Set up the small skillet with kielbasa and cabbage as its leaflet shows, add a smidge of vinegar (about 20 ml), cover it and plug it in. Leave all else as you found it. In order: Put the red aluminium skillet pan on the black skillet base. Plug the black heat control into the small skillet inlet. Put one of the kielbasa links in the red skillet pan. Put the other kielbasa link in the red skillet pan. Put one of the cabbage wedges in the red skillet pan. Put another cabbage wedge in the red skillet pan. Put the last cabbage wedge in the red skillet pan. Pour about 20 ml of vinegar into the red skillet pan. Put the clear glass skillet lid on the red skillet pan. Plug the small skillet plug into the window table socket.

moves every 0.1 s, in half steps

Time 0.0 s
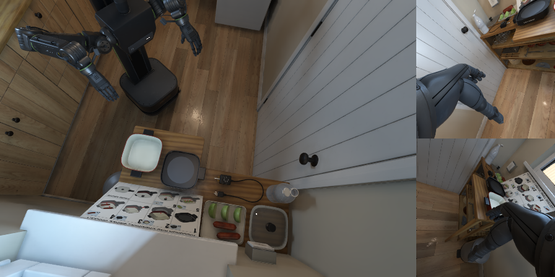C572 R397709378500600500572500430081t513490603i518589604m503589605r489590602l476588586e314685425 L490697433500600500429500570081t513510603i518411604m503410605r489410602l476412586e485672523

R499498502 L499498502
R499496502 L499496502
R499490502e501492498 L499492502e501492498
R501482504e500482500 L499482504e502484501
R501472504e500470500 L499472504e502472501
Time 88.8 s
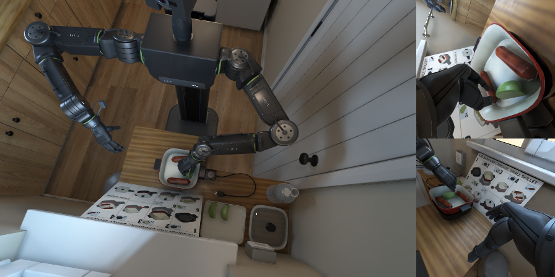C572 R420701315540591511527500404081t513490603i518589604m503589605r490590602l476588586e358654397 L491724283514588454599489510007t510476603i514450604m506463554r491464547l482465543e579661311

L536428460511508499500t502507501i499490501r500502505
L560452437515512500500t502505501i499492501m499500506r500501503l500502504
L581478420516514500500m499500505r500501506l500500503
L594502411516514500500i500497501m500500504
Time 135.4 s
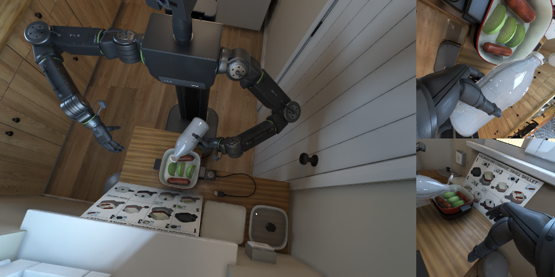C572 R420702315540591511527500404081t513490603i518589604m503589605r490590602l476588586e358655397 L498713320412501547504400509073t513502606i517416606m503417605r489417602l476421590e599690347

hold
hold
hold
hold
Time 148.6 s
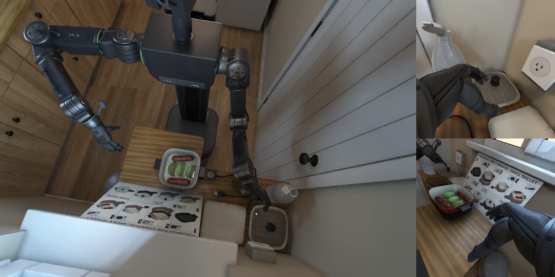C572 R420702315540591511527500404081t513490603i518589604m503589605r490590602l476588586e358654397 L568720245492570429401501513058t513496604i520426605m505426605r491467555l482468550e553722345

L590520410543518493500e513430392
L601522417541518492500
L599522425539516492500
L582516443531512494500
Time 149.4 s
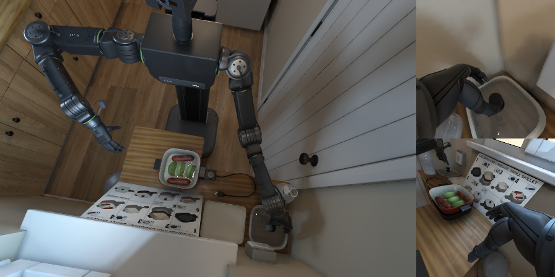C572 R420702315540591511527500404081t513490603i518589604m503589605r490590602l476588586e358654397 L591726224489592462404500528058t513496604i520426605m505426605r491467555l482468550e560702321

hold
hold
L499512498500502500500t500497500i500502500m500502500
L495526495t500495500
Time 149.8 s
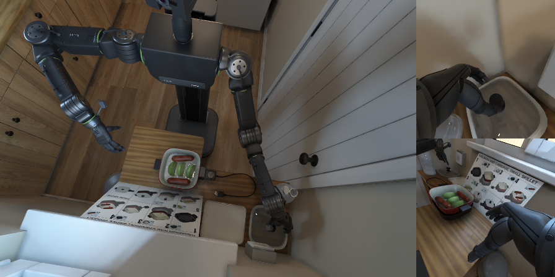C572 R420701315540591511527500404081t513490603i518589604m503589605r490590602l476588586e358654397 L591726224489592462404500528057t513496604i520426605m505426605r491467555l482468550e560701321

L493544494500504500500t500485499i499507500m500507499r500499498l500499498
L493554494t500496500i500501500m500502500r500499500l500499500
L494550498t500503500m500499500
L496538501m500498501r500500501
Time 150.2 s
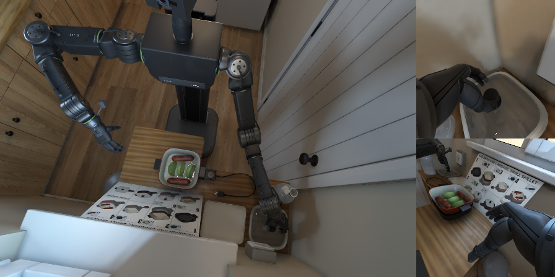C572 R420701315540591511527500404081t513490603i518589604m503589605r490590602l476588586e358654397 L590734222488592462405500530047t513489604i520429605m505430605r491466555l482467550e559702321

hold
L499508502
hold
hold
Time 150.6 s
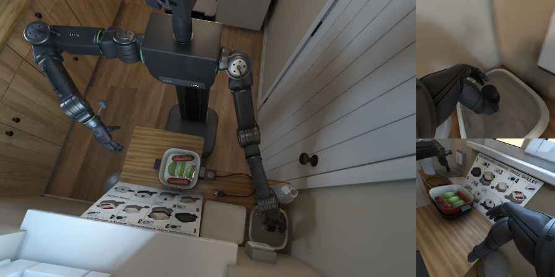C572 R420701315540591511527500404081t513490603i518589604m503589605r490590602l476588586e358654397 L590737222488592462405500530052t513493604i520428605m505429606r491466555l482467550e558702321

hold
L496500501
L491502502
hold
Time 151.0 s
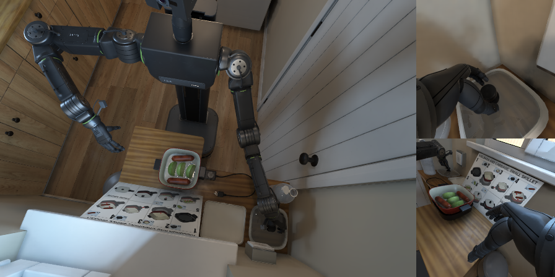C572 R420701315540591511527500404081t513490603i518589604m503589605r490590602l476588586e358654397 L589737222488592462405500530052t513493604i520428605m505429606r491466555l482467550e558702321

hold
hold
hold
Lt500496500i500502500m500503500
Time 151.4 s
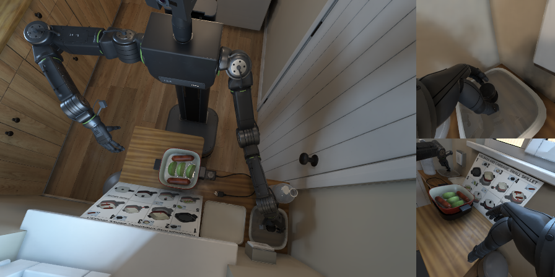C572 R420701315540591511527500404081t513490603i518589604m503589605r490590602l476588586e358654397 L588737222488592462405500530052t513493604i520428605m505429606r491466555l482467550e558702321

Lt500494500i500505500m500505500
Lm500505500
Lt500495500i500505500m500505500
Lt500496500i500505500m500506500
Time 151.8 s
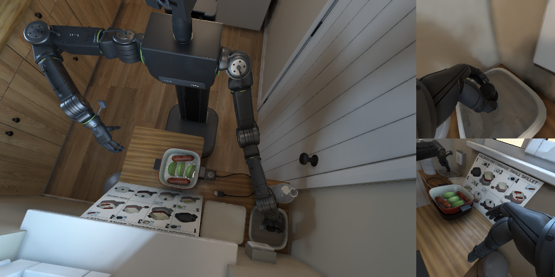C572 R420701315540591511527500404081t513490603i518589604m503589605r490590602l476588586e358654397 L588737222488592462405500530042t513488604i520432605m505433606r491466555l482467550e558702321

Lt500496500i500505500m500506500
Lt500496500i500505500m500500499
Lt500496500i500505500
Lt500496500i500505500
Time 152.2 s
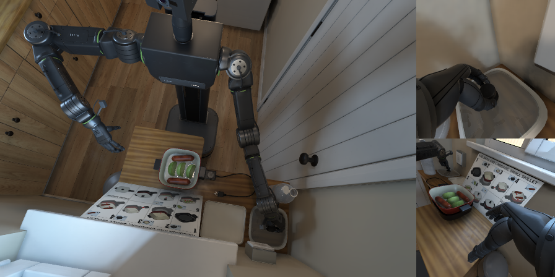C572 R420701315540591511527500404081t513490603i518589604m503589605r490590602l476588586e358654397 L589738222488592462405500530033t513483604i520438606m505436605r491466555l482467550e558702321

Lt500496500i500501500
Li500503499m500502500
Lt501489497i499507498m500506499r500500498l501500498
Lt501482495i499512497m500509498
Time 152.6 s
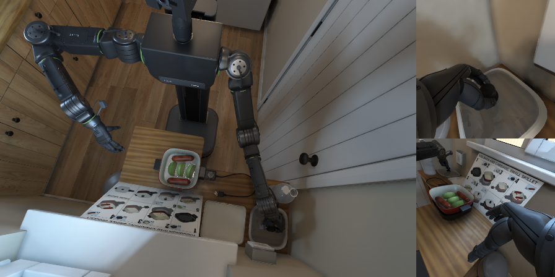C572 R420701315540591511527500404081t513490603i518589604m503589605r490590602l476588586e358654397 L588737222488592462405500530032t513481605i520438606m505436605r491466555l482467550e558702321

Lt501484496r500500497
Lt501488497i499509498m500505499l500500498
Lr500500498
Lr500500498l500500498
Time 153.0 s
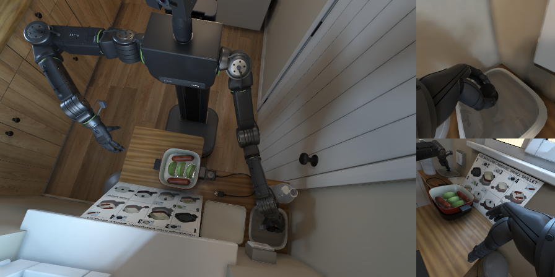C572 R420701315540591511527500404081t513490603i518589604m503589605r490590602l476588586e358654397 L589738222488592462405500530030t513480604i520439605m505437605r492466552l482467547e558702321

L499492504r500500498l501499498
L497486505
L494474507r500500498l500499498
L494464509t502485496i498509498m500506498r500499498
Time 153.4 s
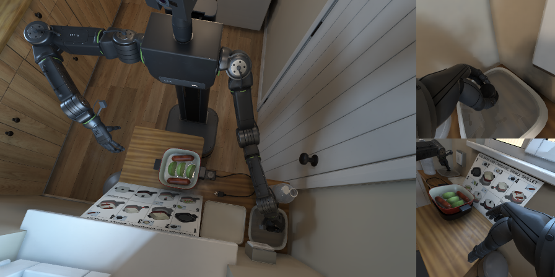C572 R420702315540591511527500404081t513490603i518589604m503589605r490590602l476588586e358654397 L588736222488592462405500530030t512481604i520440605m505437605r492466550l482466545e558703321

L494464509t502483496i498510498m500507498r500499498l500500498
L494468507t502481494i498512497m500508497l500499498
L497480505r500499499
Lr500499499
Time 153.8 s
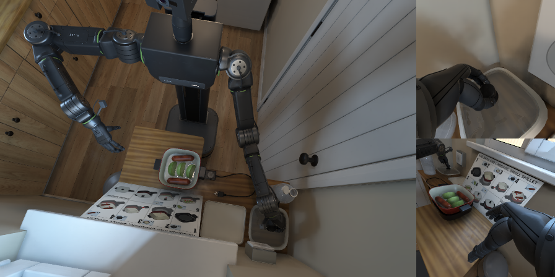C572 R420701315540591511527500404081t513490603i518589604m503589605r490590602l476588586e358654397 L587731223488592462405500530029t512480604i520440605m505438605r492465548l482465543e558703322

Lt503481495m500508498
hold
hold
hold
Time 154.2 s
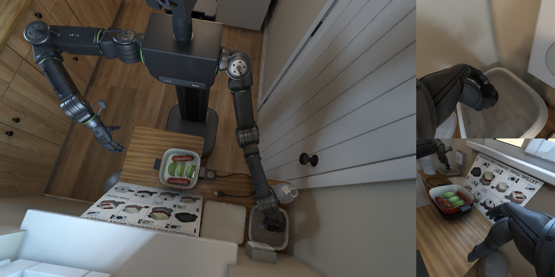C572 R420701315540591511527500404081t513490603i518589604m503589605r490590602l476588586e358654397 L587731223488592462405500530029t513480604i520440605m505438605r492464547l482464542e558703322

Le516494500
L501494502e541488503
Le561480506
L501496502e571470505
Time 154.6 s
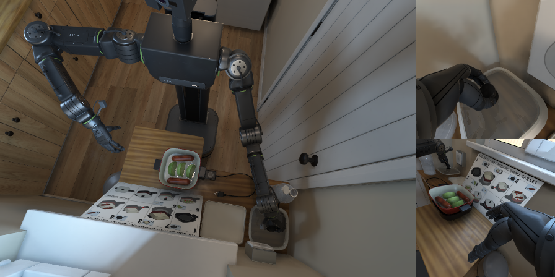C572 R420702315540591511527500404081t513490603i518589604m503589605r490590602l476588586e358654397 L587731223489592462405501530029t513480604i520440605m505438605r492464547l482464542e562702322

Le571462505
Le568456502
Le565452499
Le559448497
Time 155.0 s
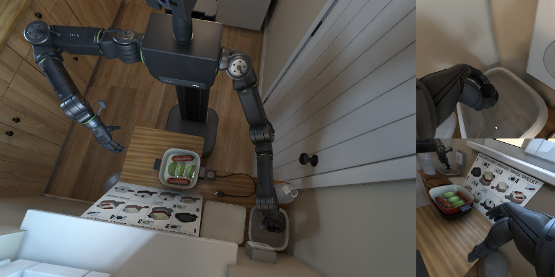C572 R420701315540591511527500404081t513490603i518589604m503589605r490590602l476588586e358654397 L587731223489592462405501530029t513480604i520440605m505438605r492464547l482464542e574696323

Le552444493
Le544440491
Le538438490
Le530438487
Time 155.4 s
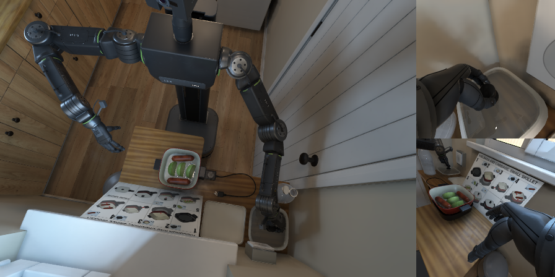C572 R420701315540591511527500404081t513490603i518589604m503589605r490590602l476588586e358654397 L587731223489592462405501530029t513480604i520440605m505438605r492464547l482464542e582687322

Le525440486
L501496504e519440484
Le515442483
L498494506e510446486
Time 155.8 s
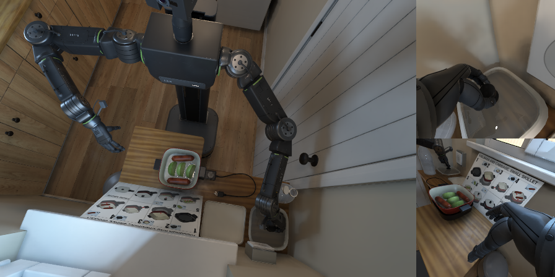C572 R420702315540591511527500404081t513490603i518589604m503589605r490590602l476588586e358654397 L587731223489592462405501530029t513480604i520440605m505438605r492464547l482464542e585677320

L485490510502502501500e508462492
L462486517502506501500e509476498
L429480526502510501500e510482503
L403474536500516500500e510484503
